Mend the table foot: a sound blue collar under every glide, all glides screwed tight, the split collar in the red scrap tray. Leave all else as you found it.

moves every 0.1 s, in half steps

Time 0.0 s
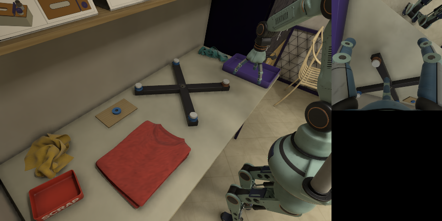C544 R626649481500600501435501424142t500418647i571541647m429541647e639537411

hold
R500494500
R498478501e500478500
R497460502e499458503
R496448505501500502500e501446502
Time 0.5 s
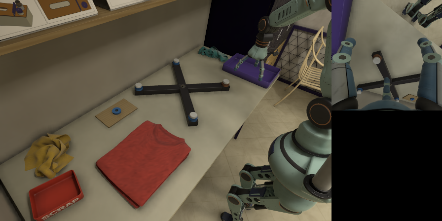C544 R626642482500600501435501424142t500418647i571541647m429541647e640532411

R498452504e501448502
R500454500e501448504
R500460500e501450509
R502474499e500454514
R504492495499500498500e499470513
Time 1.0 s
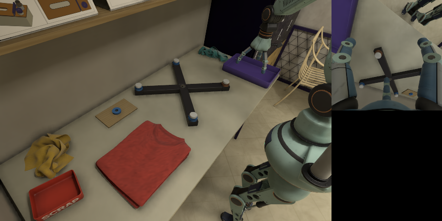C544 R626632482499600501435500424142t500418647i571541647m429541647e640519412

hold
R504506495499500498500
hold
hold
hold
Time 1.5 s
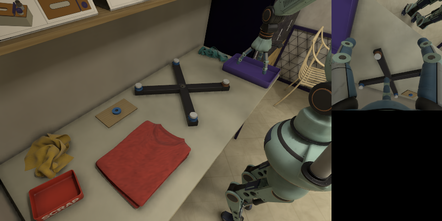C544 R626633481500600501435501424142t500418647i571541647m429541647e640518413

B501502500
B501505500
B502509500
B503513500
R497498499 B504517500
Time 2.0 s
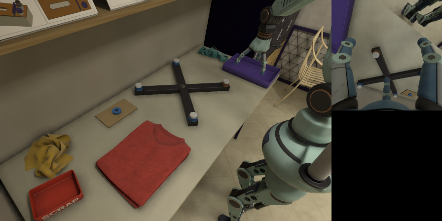C544 R624633479500600501435500424142t500418647i571541647m429541647e637518411

B505520500
B506524500
B506527500
B507530500
B507532501
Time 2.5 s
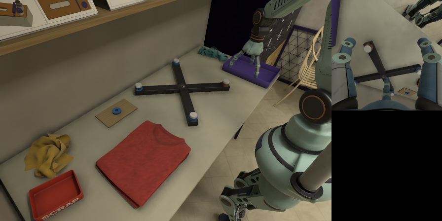C544 R612633471500600501435500424142t500418647i571541647m429541647e626517403

B508534501
B509536500
B509537500
B509538500
B509538500
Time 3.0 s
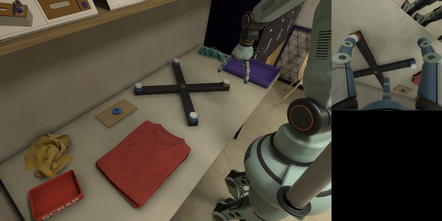C544 R594633458500600501435501424142t500418647i571541647m429541647e610517391

B508538500
B508538500
B509537500
B509535501
B508534501
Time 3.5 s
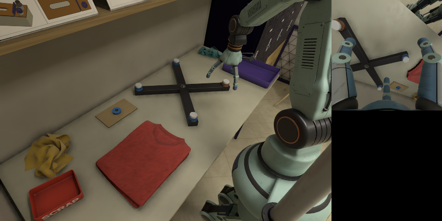C544 R577633445500600501436501424142t500418647i571541647m429541647e593517379

B507532500
B506529500
B506526500
B505522500
B505519500
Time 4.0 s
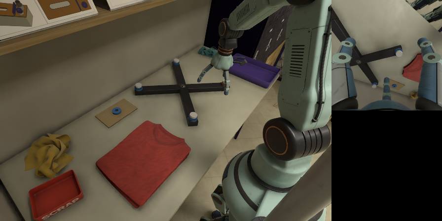C544 R565633436500600501436501424142t500418647i571541647m429541647e581517369

B504516500
B503512500
B502508500
hold
hold
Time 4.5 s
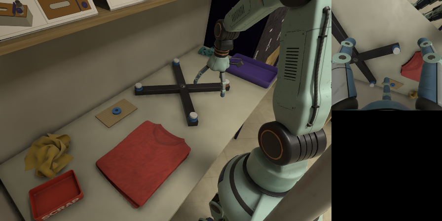C544 R561633434500600501436501424142t500418647i571541647m429541647e576517366

hold
hold
hold
R512508521500540500500t500502500i498499500m502499500
R527516542498580501500t500511500i491495500m509495500
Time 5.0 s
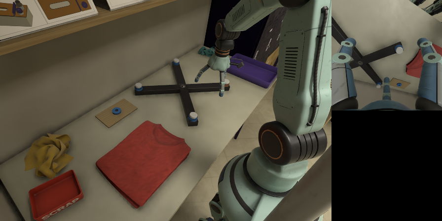C544 R564634437500600500421500438142t500420647i569540647m431540647e576518367

R538522559498594501500t500509503i489494504m511494504
R543524570499594498500t500502500i498499500m502499500
R545526573499594498500t500507499i494496499m506496499
R545526573502596499500i495497498m505497498
R547526572502596499500t500508499i493496499m507496499
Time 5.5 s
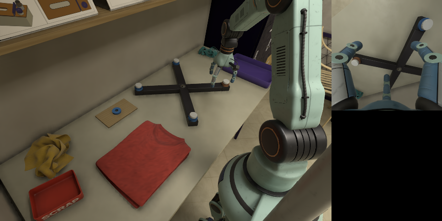C544 R575640455500600499403500523117t500433647i558533647m442533647e579527383

R547526572502594499500t500507499i492495499m508495499
R545528573502594499500t500507500i491495500m509495500
R545528573502594499500t500506500i490495500m509495500
R545526573502596499500t500507500i492495500m508495500
R544526571502594499500t500507500i496498500m504498500
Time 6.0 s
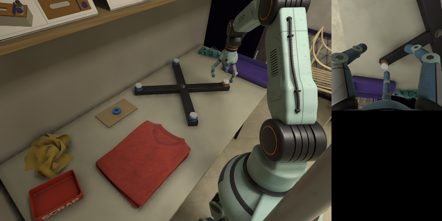C544 R587647473500600499448501586094t500442647i546527647m454527647e584540399

R545528573502594499500t500507500i496498500m504498500
R545530573502596499500t500500501i498499500m502499500
R544530571502596499500t500506500i486492498m514492498
R543530565502594499500t500502500i498499500m502499500
R535528554502594499500t500504499
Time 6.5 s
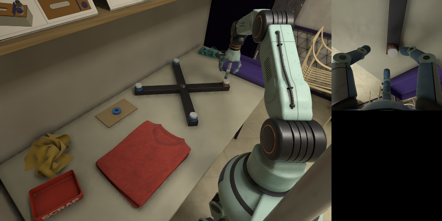C544 R599654492500600499535501594074t500450647i536521646m463521646e591559413

R526524541502588499500
R513518523503556501500
R503514508
R500508500
R499506498
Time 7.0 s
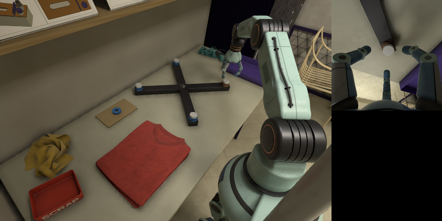C544 R602659498500600500570500571080t500452646i541524647m459524647e593567417

hold
hold
hold
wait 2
R505526504t500505501i496497500m504497500
R510552508t500511501i491494500m509494500
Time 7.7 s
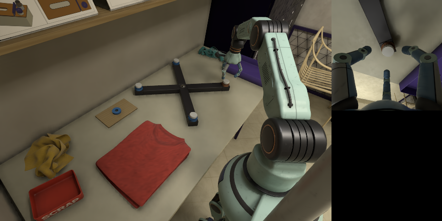C544 R603663498500600500570500571075t500455647i539523647m460523647e594569417

R509558506t500503500i496497499m505497499
R505546504t500509498i487493497m513493497
R503534501t500503500i498499500m502499500
R502526499t500509499i492496499m508496499
R500516500500498500500t500503500i498499501m502499501
